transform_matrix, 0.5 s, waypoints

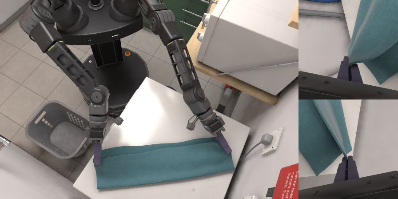R 815 -135 924, 74 -27 -62, 62 -9 78, 3. L 905 376 915, 80 35 -48, -53 7 -84, 3. Camera 1028 3 1810, -42 13 -90, 27 96 1
right matrix: 0.266 0.617 0.740 0.815 0.959 -0.091 -0.269 -0.135 -0.098 0.782 -0.616 0.924; gripper: 0.003
left matrix: 0.260 -0.534 0.805 0.905 -0.934 0.073 0.350 0.376 -0.246 -0.842 -0.480 0.915; gripper: 0.003

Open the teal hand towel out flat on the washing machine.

right matrix: 0.263 0.673 0.691 0.780 0.958 -0.097 -0.270 -0.130 -0.114 0.733 -0.670 0.892; gripper: 0.000
left matrix: 0.207 -0.648 0.733 0.879 -0.933 0.093 0.346 0.381 -0.293 -0.756 -0.585 0.889; gripper: 0.000
